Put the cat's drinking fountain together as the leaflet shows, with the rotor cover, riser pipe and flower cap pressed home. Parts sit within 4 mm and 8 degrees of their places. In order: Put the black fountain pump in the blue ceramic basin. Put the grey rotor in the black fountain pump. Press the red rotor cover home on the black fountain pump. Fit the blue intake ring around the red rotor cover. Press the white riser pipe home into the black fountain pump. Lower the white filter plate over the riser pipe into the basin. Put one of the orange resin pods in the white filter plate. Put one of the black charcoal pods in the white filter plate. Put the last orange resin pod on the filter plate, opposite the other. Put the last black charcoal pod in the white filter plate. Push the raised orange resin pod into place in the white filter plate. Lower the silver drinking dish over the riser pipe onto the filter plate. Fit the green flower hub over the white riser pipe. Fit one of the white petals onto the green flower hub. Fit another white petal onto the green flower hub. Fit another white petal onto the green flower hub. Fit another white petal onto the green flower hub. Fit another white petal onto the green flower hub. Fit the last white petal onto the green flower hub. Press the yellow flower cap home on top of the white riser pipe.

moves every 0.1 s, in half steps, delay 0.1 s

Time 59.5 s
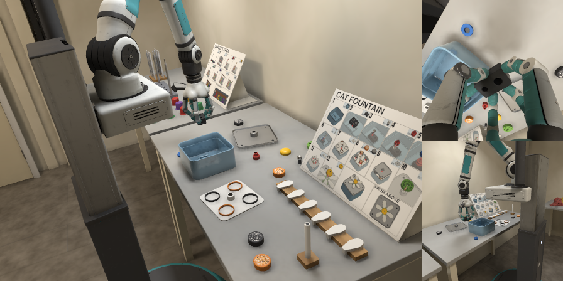C527 R471632569500600500598500522036t500476646i534489646m515522645r485523645l466489646e453474537

R502502404500482500500
R500510410498484499500
R499524432498488499500
R500538460500492500500i476506490m495482492r505482492l523506490
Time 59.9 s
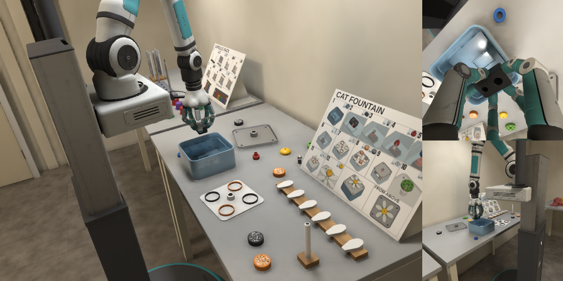C527 R471633549500600500593500536036t500476646i534489646m515522645r485523645l466489646e456472529

R501540484
R500532494
R499516497
hold
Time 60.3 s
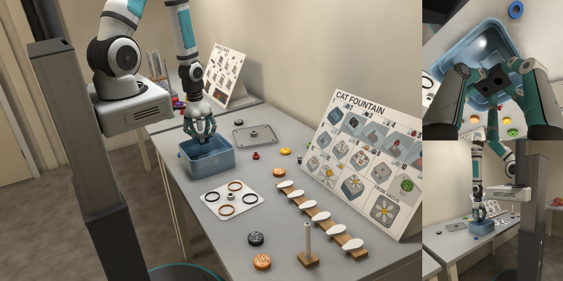C527 R472641544500600500592500539036t500476646i534489646m515522645r484523645l466489646e463477534

hold
R499508496
R499520496m496482492r504482492
R501532496
